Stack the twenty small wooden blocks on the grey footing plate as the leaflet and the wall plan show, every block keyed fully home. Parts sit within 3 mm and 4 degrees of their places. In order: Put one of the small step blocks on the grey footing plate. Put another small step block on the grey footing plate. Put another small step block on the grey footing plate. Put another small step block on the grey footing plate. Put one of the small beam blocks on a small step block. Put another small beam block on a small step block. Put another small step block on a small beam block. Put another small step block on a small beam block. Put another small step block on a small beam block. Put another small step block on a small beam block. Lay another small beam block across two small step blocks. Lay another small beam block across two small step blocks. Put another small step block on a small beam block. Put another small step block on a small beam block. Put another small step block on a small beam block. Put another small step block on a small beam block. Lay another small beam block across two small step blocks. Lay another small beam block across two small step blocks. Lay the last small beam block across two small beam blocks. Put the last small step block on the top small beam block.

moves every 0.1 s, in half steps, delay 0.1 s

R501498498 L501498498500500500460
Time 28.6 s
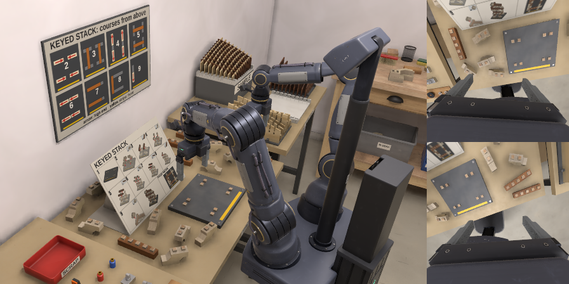C531 R556703617500600500566500575110e629626594 L497710551500600500566500575110e529626483

L503502497500502500460
L504506495500508500460
R503500499 L507512494500514500500
L507518492500520500460
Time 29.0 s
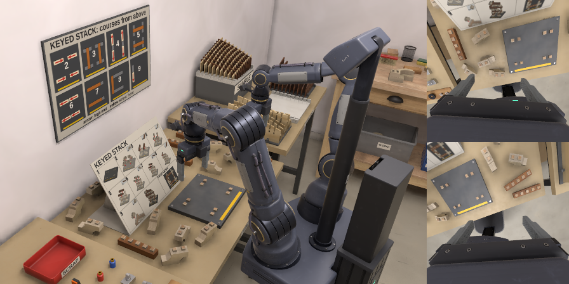C531 R556703617500600500566500575110e629626594 L498711550500600500568500573103e529626483

L509524488500526500466
L511526487500532500500
L512530485500534500500
L512532485502534501500
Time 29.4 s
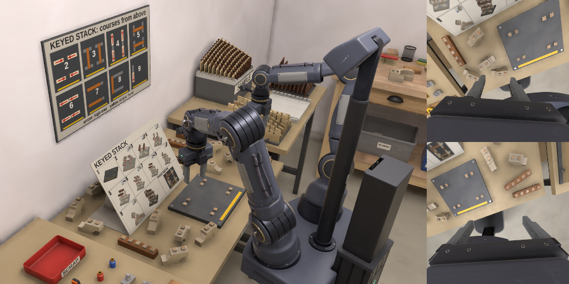C531 R556703617500600500566500575110e629626594 L500716548500600500583500556055e529626483

L512532485502536501500
L512532485500536500500
L511532487500534500500
L511532487500534500500
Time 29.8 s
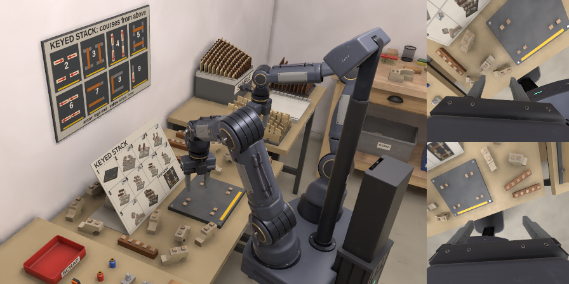C531 R556703617500600500566500575110e629626594 L502724545500600500595500532055e528626482

L513530488500534500500
L513528488500534500500
L512528485500536500500
L512530485500536500500
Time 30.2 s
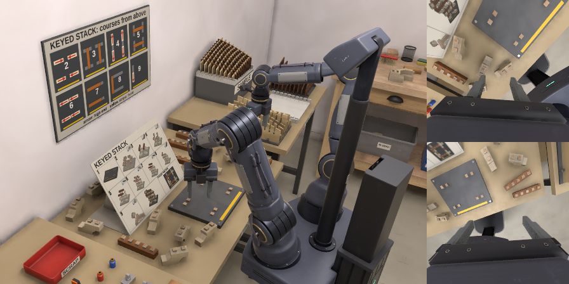C531 R556703617500600500566500575110e629626594 L504730543500600500600500510055e527627483

L511530487500534500500
L511532487500534500500
L510532485502534501500
L510532485501534503500
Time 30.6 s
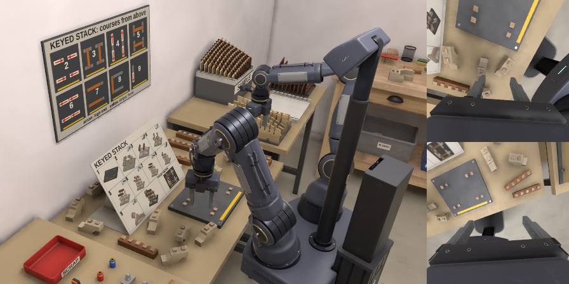C531 R556703617500600500566500575110e629626594 L506738540500600500598500479055e525628484

L510530485500534500500
L511530487500534500500
L511528487500532500500
L512528485500532500500
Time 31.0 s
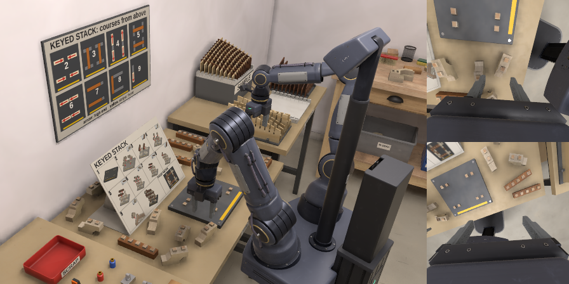C531 R556703617500600500566500575110e629626594 L508745537500600500589500455055e522629485

L510522487500528500500
L508520490500522500500
L505514493500516500500
L504508495500510500500
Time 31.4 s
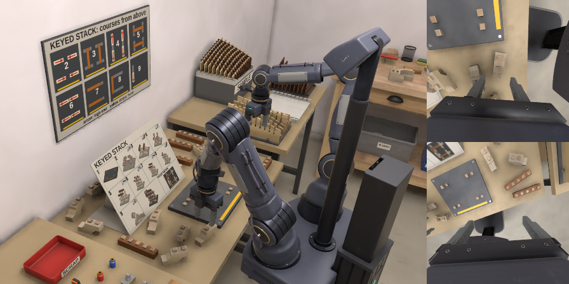C531 R556703617500600500566500575110e629626594 L510750535500600500579500438055e520630487

L503504497499506502500
hold
hold
hold
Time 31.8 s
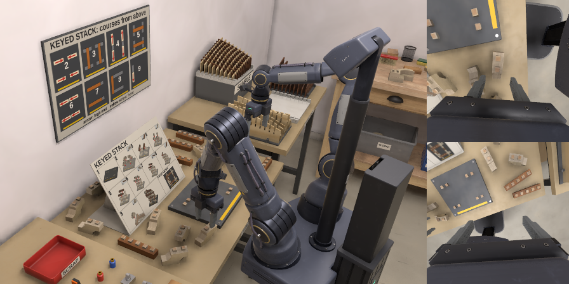C531 R556703617500600500566500575110e629626594 L510751534500600499576500435055e519630488

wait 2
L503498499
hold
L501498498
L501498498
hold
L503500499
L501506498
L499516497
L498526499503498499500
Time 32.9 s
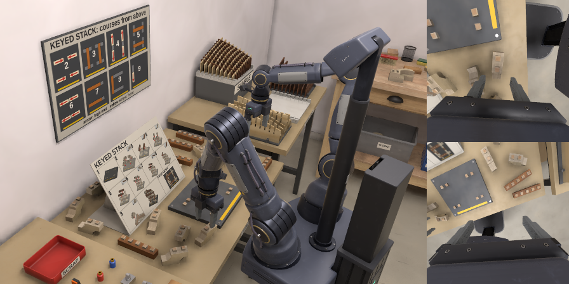C531 R556703617500600500566500575110e629626594 L511752534500600499576500435055e519630488

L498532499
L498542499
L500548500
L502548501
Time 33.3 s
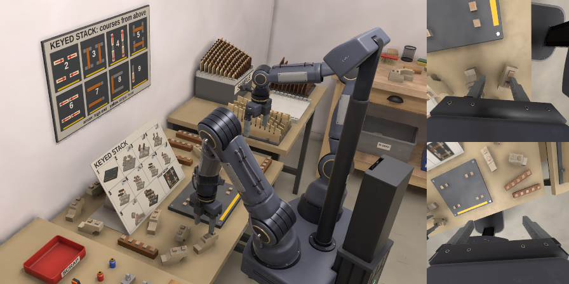C531 R556703617500600500566500575110e629626594 L510759534500600500577500436055e514633494

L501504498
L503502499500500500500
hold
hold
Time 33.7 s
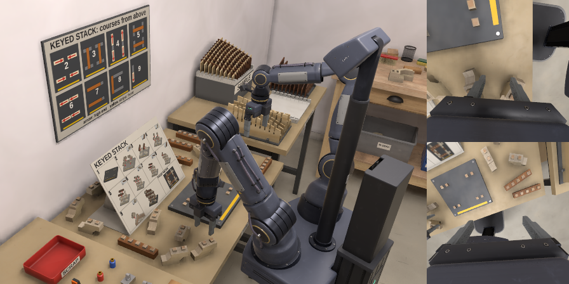C531 R556703617500600500566500575110e629626594 L510760534501600500577500436055e513634494

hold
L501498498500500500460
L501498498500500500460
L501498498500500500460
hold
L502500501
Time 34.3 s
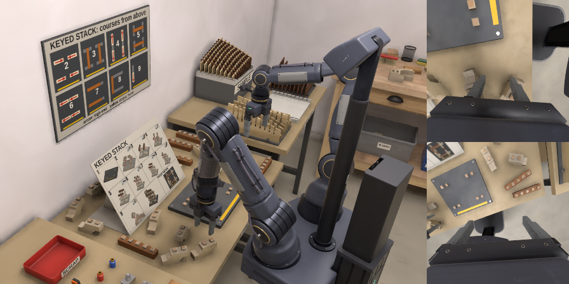C531 R556703617500600500566500575110e629626594 L510760534501600500577500436055e513634494

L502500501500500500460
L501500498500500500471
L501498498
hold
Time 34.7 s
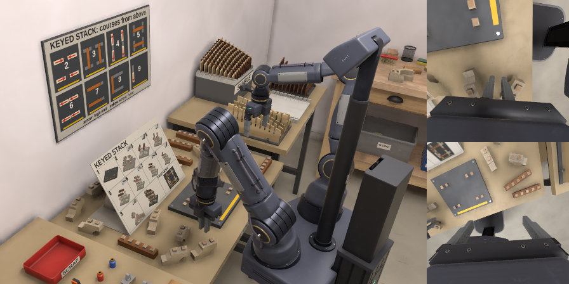C531 R556703617500600500566500575110e629626594 L510760534501600500577499436015e513634494

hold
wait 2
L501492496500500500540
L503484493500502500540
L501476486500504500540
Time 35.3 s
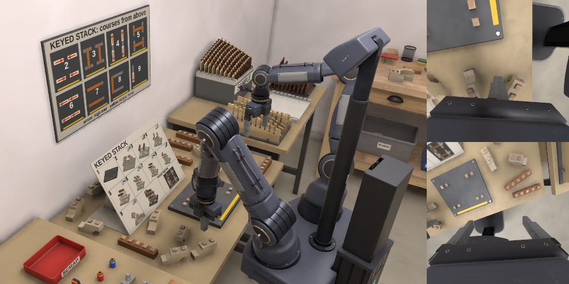C531 R556703617500600500566500575110e629626594 L510759534501600500577499436000e514633494

L501474477502508501540
L499482463499516502540
L496494455499524502531
L492502454500528500500
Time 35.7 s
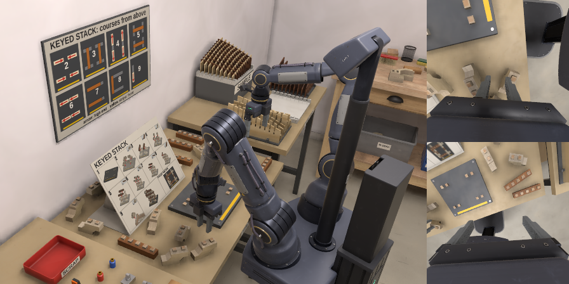C531 R556703617500600500566500575110e629626594 L510755529500600500572500431039e518631486

L492504456500526500500
L496504462499520502500
L497504469499516502500
L497502480500512500500
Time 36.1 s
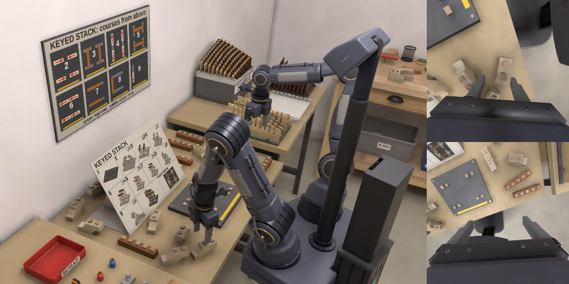C531 R556703617500600500566500575110e629626594 L508755520500600500558500418056e520630480

L499500487500506500500
hold
hold
hold
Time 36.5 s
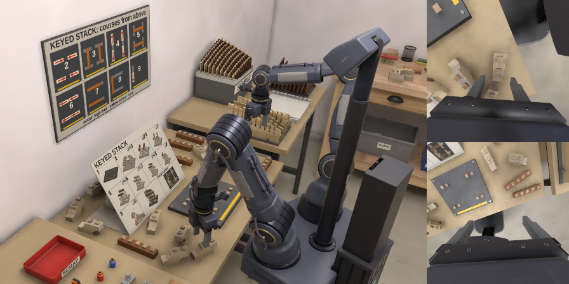C531 R556703617500600500566500575110e629626594 L507756517500600500553500415056e520630478

L501500498500502500500
L501504498
L501508498
L503510499
L503510499
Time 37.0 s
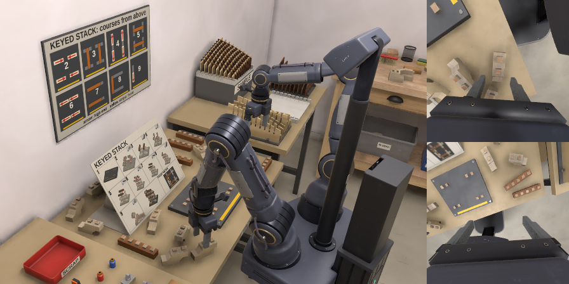C531 R556703617500600500566500575110e629626594 L507757516500600500552500415056e519631479

L501510496
L501510496
L501510498
L503510499
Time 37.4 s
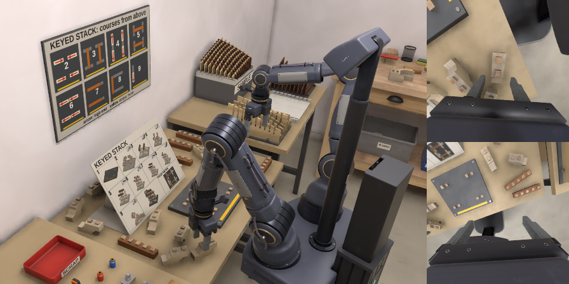C531 R556703617500600500566500575110e629626594 L507759516500600500552500415056e517632481

L503510499497502501500
L501510498
L500510500500500500500
L501512498
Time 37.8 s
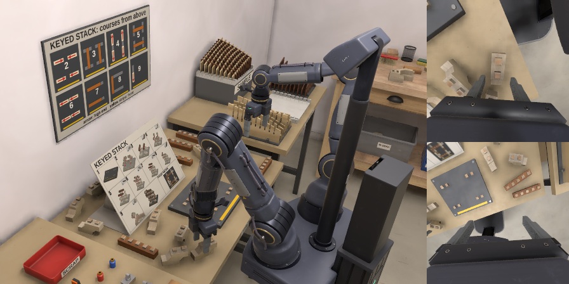C531 R556703617500600500566500575110e629626594 L508762516500600499551499414056e515633484

L501512498
L502510501
L502510501
L501510498
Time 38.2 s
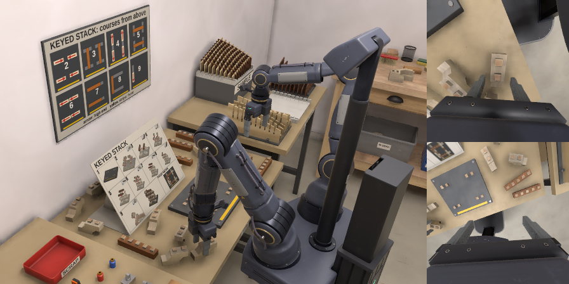C531 R556703617500600500566500575110e629626594 L508765516500600499552500414056e512634486

L501510498
L502510501
L502510501
L503510499
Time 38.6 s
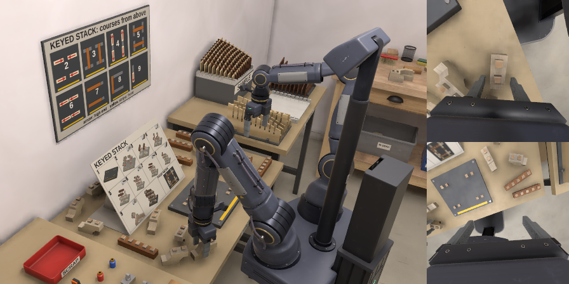C531 R556703617500600500566500575110e629626594 L507767516500600499552500415056e510635489

L503510499
L503510499
L500510500
L501510498
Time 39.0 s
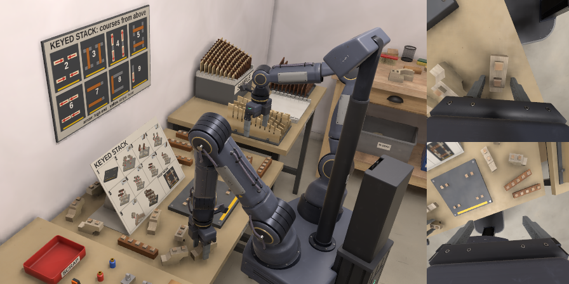C531 R556703617500600500566500575110e629626594 L508770516500600499552500414056e509637492

L501508498
L503506499
L502504501
L501502498
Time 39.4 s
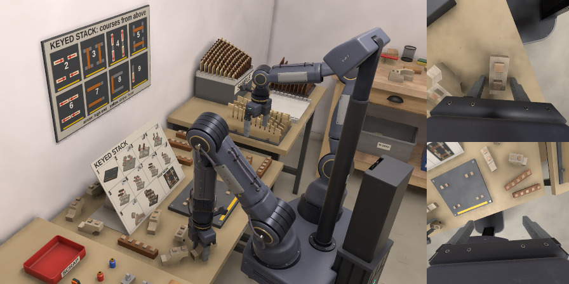C531 R556703617500600500566500575110e629626594 L508772516500600499552500415056e507638495

L501500498
hold
hold
L502500501500500500460
L500500500500500500460
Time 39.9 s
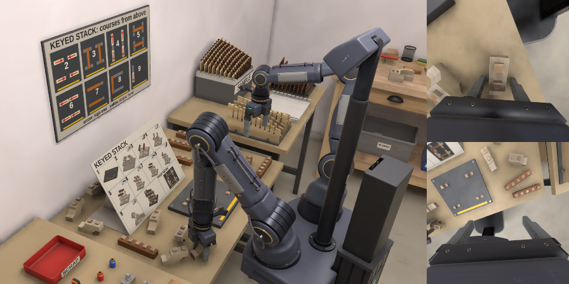C531 R556703617500600500566500575110e629626594 L508772516500600499552500414056e507638495

L501498498500500500460
hold
L503498499500500500460
L502500501500500500467
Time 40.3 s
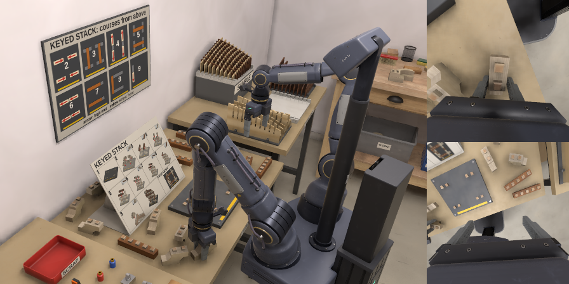C531 R556703617500600500566500575110e629626594 L507772516500600499552499415040e507638495

hold
hold
L501500498
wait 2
L501488498
L502474501
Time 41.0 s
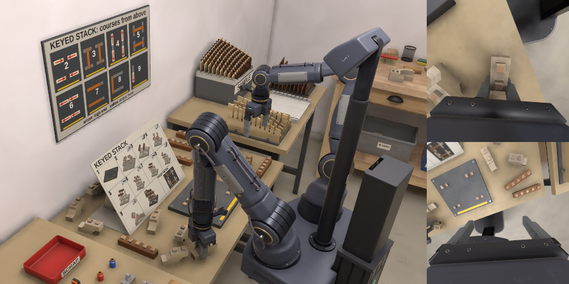C531 R556703617500600500566500575110e629626594 L508772516500600500552500414029e507638495

L504458501
L504446506500498500500
L508440523500492500500
L513444544500486500500
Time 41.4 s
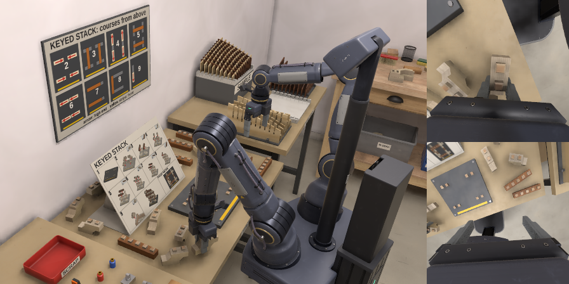C531 R556703617500600500566500575110e629626594 L508765516500600499552499415029e513634485

L515462566500482500500
L518484580500476500500
L519496583500474500500
L518498585502472501500
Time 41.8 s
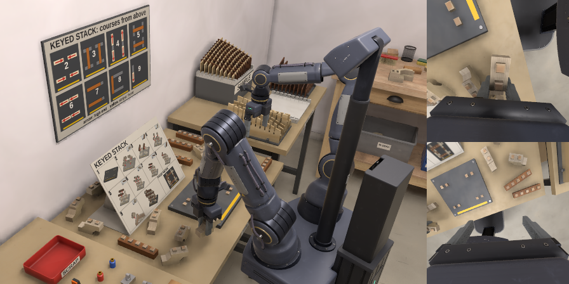C531 R556703617500600500566500575110e629626594 L511756530500600499564499423029e517632488

L520498585502472501500
L521498583503474499500
L521496583503474499500
L520498581502474501500
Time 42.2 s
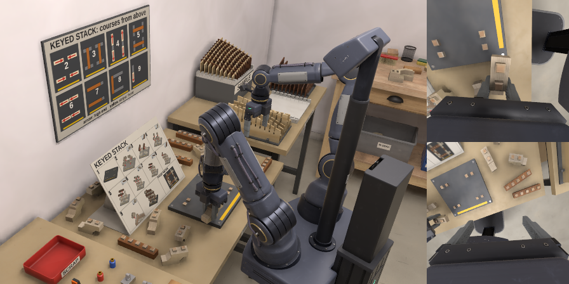C531 R556703617500600500566500575110e629626594 L515755549500600499578500438029e515634502

L517504576500476500500
L514514563500480500500
L511526543502486501500
L506532522502492501500
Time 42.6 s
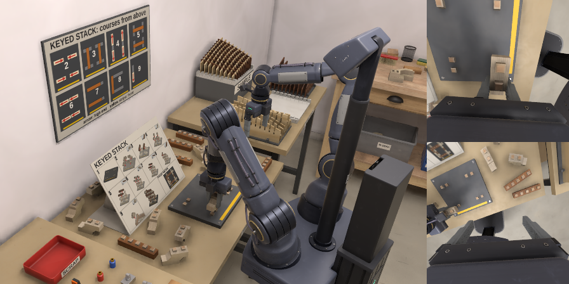C531 R556703617500600500566500575110e629626594 L518756564500600499587500452029e515638516

L503526508
L501518503
L498508499
hold
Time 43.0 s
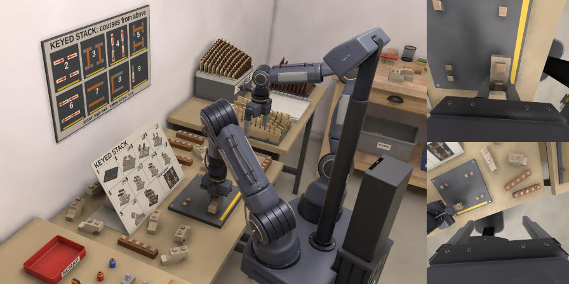C531 R556703617500600500566500575110e629626594 L519763569500600499590500456029e515641523

L501500498
hold
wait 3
L503502499501498498500
L503506499
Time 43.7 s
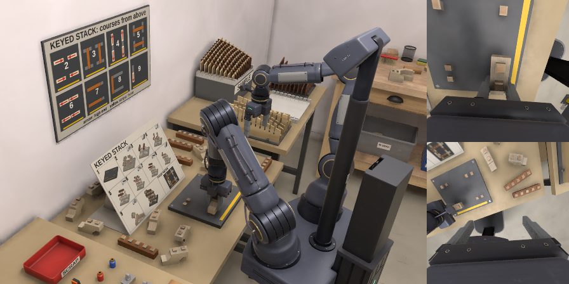C531 R556703617500600500566500575110e629626594 L519763569500600500590500456029e515641523

L501506498
L499506497
L501508498
L501508498
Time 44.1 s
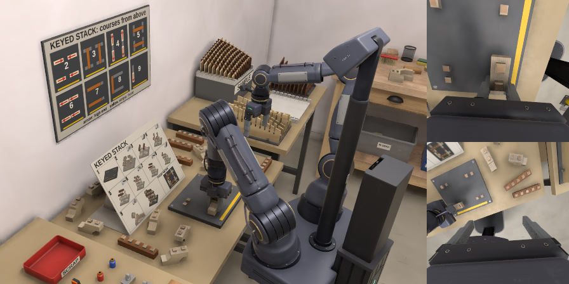C531 R556703617500600500566500575110e629626594 L519765569501600500590499457029e514642524

L501506498
L501506498
L501506498
L501506498
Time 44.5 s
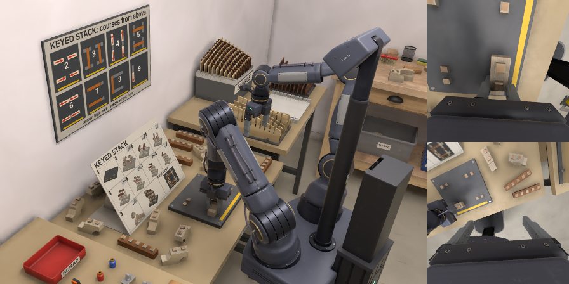C531 R556703617500600500566500575110e629626594 L519767569500600500590500457029e514643525

L503506499
L504504500
L504506500
L504508500501500498500
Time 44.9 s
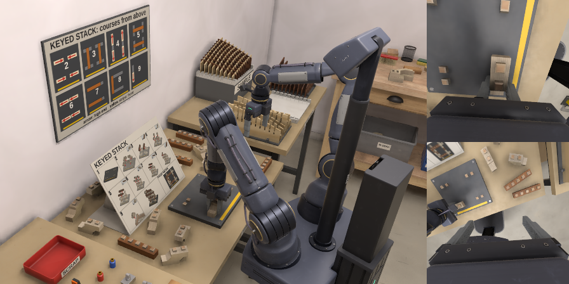C531 R556703617500600500566500575110e629626594 L519768569500600500590500457029e514644526

L501498498500500500500
L503498499
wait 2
L503498499501500498500
hold
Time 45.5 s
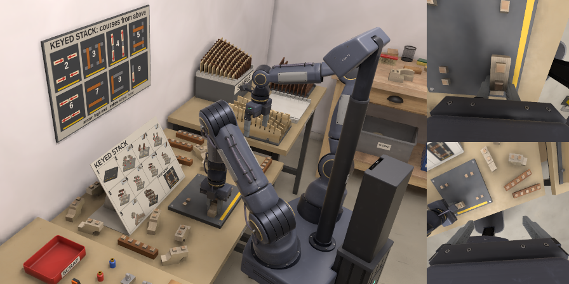C531 R556703617500600500566500575110e629626594 L519768569500600500590500457029e515644526

L503500499
L504504500
L504510500
L504514500
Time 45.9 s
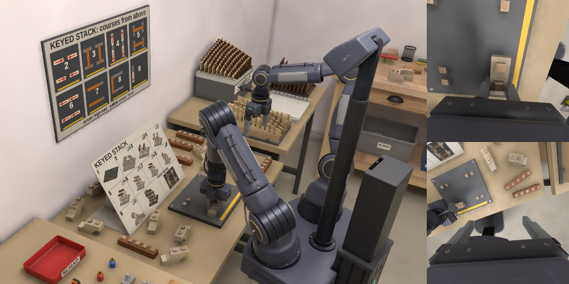C531 R556703617500600500566500575110e629626594 L519768569500600500590500457029e514644526

hold
L504516500
hold
hold
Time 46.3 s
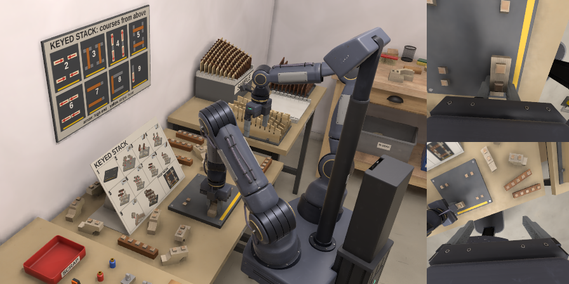C531 R556703617500600500566500575110e629626594 L519768569500600500590500457029e514644527

L503514497
hold
L503514497
L503514497
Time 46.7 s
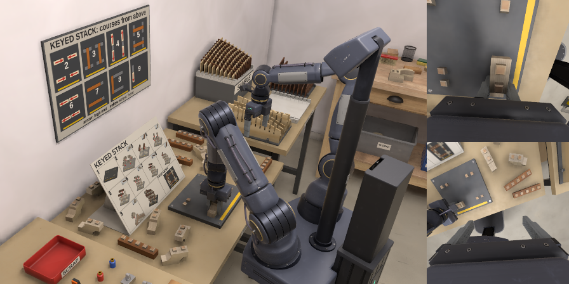C531 R556703617500600500566500575110e629626594 L519769569500600501590500457029e514644527

hold
L503514497
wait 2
L501498498500500500500
hold
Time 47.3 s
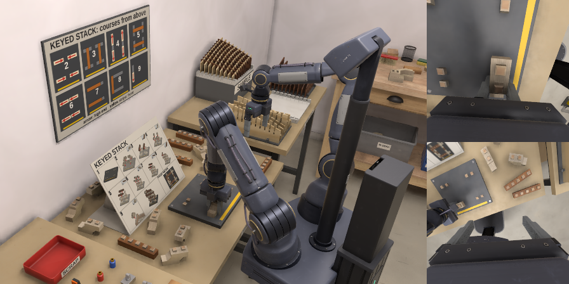C531 R556703617500600500566500575110e629626594 L519769569500600501590500457029e514645527

hold
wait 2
L501500498500500500515
L501500498500500500511
hold
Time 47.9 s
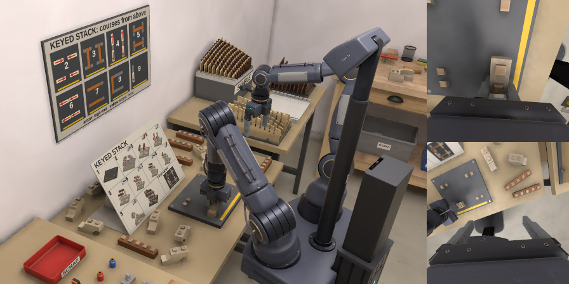C531 R556703617500600500566500575110e629626594 L519769569500600500590500457029e514645527

hold
hold
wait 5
L503498499
L503486499
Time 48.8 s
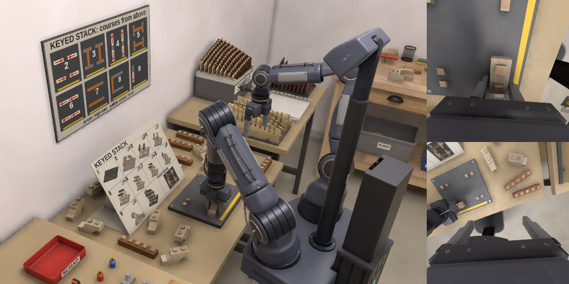C531 R556703617500600500566500575110e629626594 L519769569500600500590500457040e514645527

L504474500
L503464503
L502462505
L502468505
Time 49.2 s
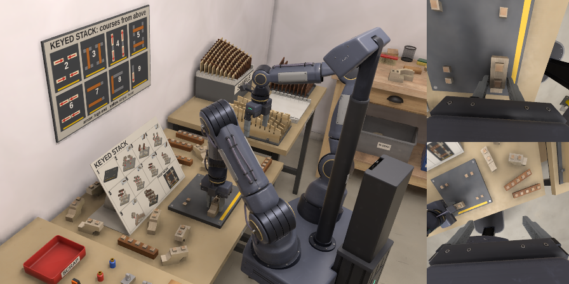C531 R556703617500600500566500575110e629626594 L520763570500600500590500457040e515642524

L503476503
L503482503
L501488503
hold
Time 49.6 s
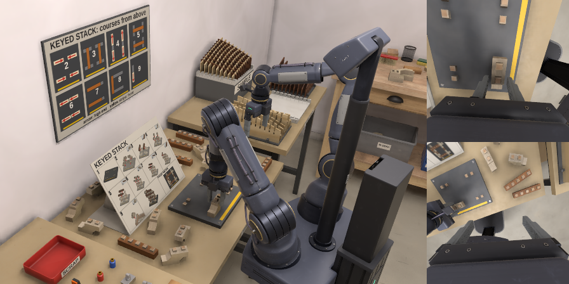C531 R556703617500600500566500575110e629626594 L520759571500600500590500457040e516640521

hold
hold
L501500498498500499460
hold
hold
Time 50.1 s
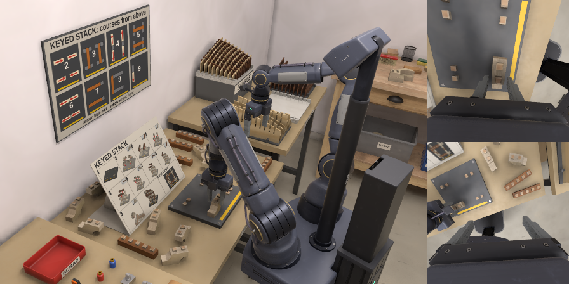C531 R556703617500600500566500575110e629626594 L520758571501600500590499457040e516640521

hold
hold
hold
hold
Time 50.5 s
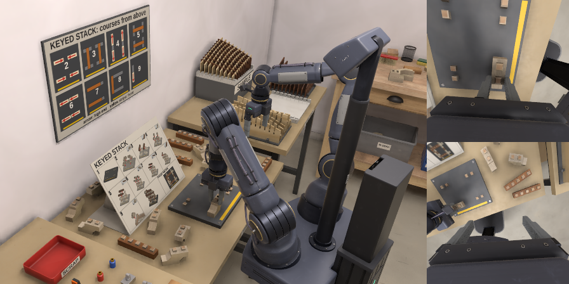C531 R556703617500600500566500575110e629626594 L520758571501600499590499457028e516640521

hold
hold
hold
L501498498502500501514
L501498498502500501506
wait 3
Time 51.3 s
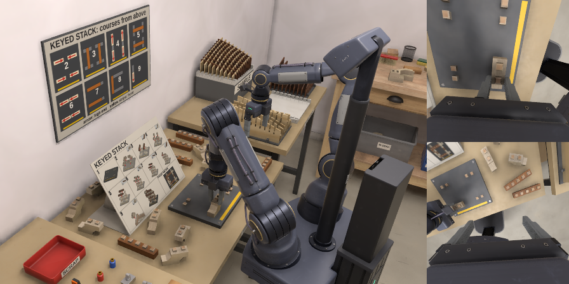C531 R556703617500600500566500575110e629626594 L520758571501600500590500457028e516640521

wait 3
L501498498
L501494498
L503492499
L503490499
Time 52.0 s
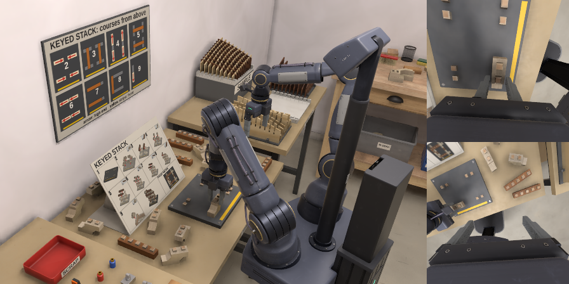C531 R556703617500600500566500575110e629626594 L520758571501600500590500457034e516639520

hold
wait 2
L501498498500500500466
hold
hold
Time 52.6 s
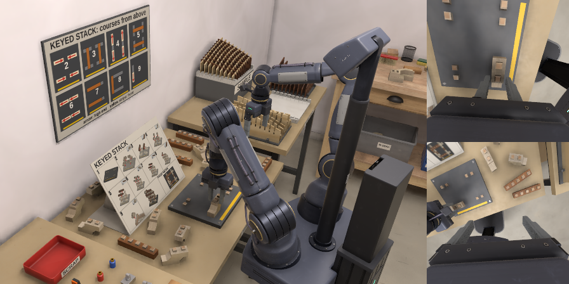C531 R556703617500600500566500575110e629626594 L520757571501600500590500457034e516639520

hold
hold
hold
hold
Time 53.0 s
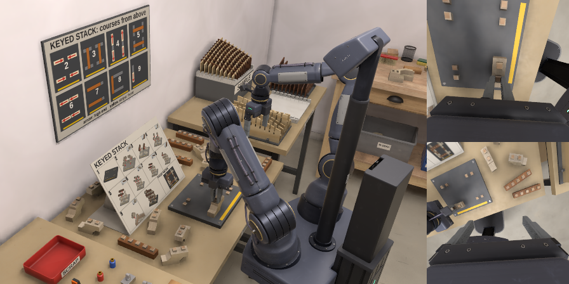C531 R556703617500600500566500575110e629626594 L520757571501600500590500457013e516639520

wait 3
L501502498
L501508498
L501514498
L501518498
L501518498
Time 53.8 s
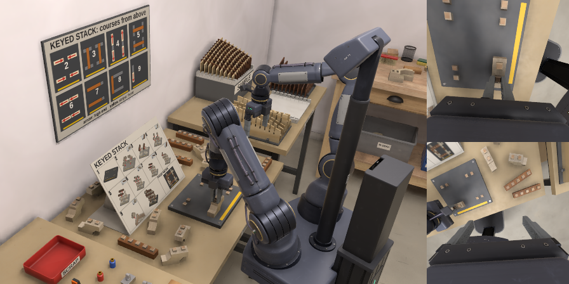C531 R557703617500600500566500575110e629626594 L520757571500600501590500457013e516639520

L501516498
L501518498
L501520498
hold
hold
hold
L501522498
hold
L501520498
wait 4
L501524498
L501526498
L501528498
